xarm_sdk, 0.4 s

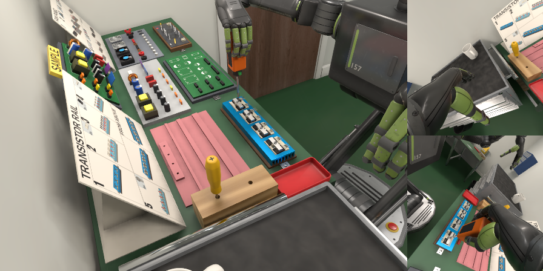R 377 -230 1031, 6 0 -100, 9 100 1, 35, tips 19 20 125, 21 70 126, 3 70 126, -13 69 122, -27 64 109. L 458 288 1124, 0 0 -100, -100 0 0, 96, tips 15 12 123, 21 -106 124, 4 -106 125, -13 -107 122, -28 -104 102. Base. Camera 814 425 1431, -30 -67 -68, -87 49 -10
right.set_servo_cartesian([377.1, -230.3, 1030.8, 179.6, 3.4, 174.6])
right.set_gripper_position(312)
right.move_thumb(19.3, 20.0, 124.6)
right.move_index(20.7, 70.4, 125.7)
right.move_middle(3.2, 70.2, 126.0)
right.move_ring(-13.0, 69.5, 121.5)
right.move_little(-27.5, 64.1, 109.4)
left.set_servo_cartesian([457.7, 287.6, 1124.1, 179.9, -0.1, -90.0])
left.set_gripper_position(850)
left.move_thumb(15.0, 12.0, 123.1)
left.move_index(21.1, -105.6, 124.2)
left.move_middle(4.0, -106.2, 125.3)
left.move_ring(-12.6, -106.9, 121.5)
left.move_little(-28.1, -104.4, 102.2)
base.move(0.0, 0.0, 0.0)

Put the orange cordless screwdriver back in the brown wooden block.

right.set_servo_cartesian([381.0, -231.1, 1021.6, 179.7, 3.8, 174.1])
right.set_gripper_position(179)
right.move_thumb(16.3, 63.0, 107.6)
right.move_index(20.2, 45.7, 117.7)
right.move_middle(4.1, 56.7, 121.0)
right.move_ring(-11.8, 64.0, 120.4)
right.move_little(-27.4, 64.1, 109.4)
left.set_servo_cartesian([457.8, 287.8, 1124.0, 179.9, -0.1, -90.0])
base.move(0.1, -0.2, 0.0)
